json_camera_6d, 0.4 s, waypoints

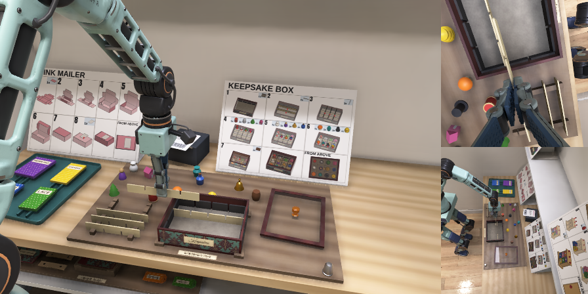R -145 104 870, -2 87 48, -19 47 -86, 1. Base. Camera 626, 2 -88 -48
{"arm": {"position": [-0.145, 0.104, 0.870], "rotation": [0.983, 0.107, -0.153, -0.185, 0.473, -0.861], "gripper": 0.001}, "base": [0.000, 0.000, 0.000]}

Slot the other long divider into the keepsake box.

{"arm": {"position": [-0.043, 0.142, 0.830], "rotation": [0.982, 0.104, -0.155, -0.186, 0.472, -0.862], "gripper": 0.000}, "base": [0.000, 0.000, 0.000]}
